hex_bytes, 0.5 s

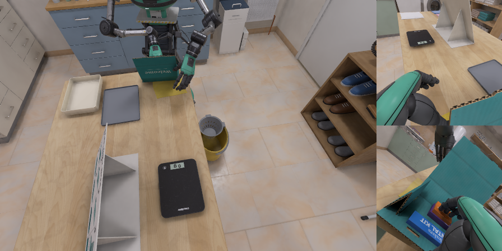R -185 753 929, 8 92 -38, 19 -39 -90, 91, tips 15 -6 124, 21 98 125, 3 101 125, -12 98 122, -28 96 106. L -81 646 720, -60 80 5, -8 -12 99, 96, tips 16 12 122, 21 -104 125, 4 -107 125, -13 -107 121, -28 -105 102. Base. Camera 1657, -2 83 55, 100 2 0

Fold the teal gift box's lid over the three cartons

80080080080080080035C80C8228097FF7EE80480F7D18008008008008008008008BA98B8EF5994B06F80007EF806802800800800800800800800800800800800800800800800
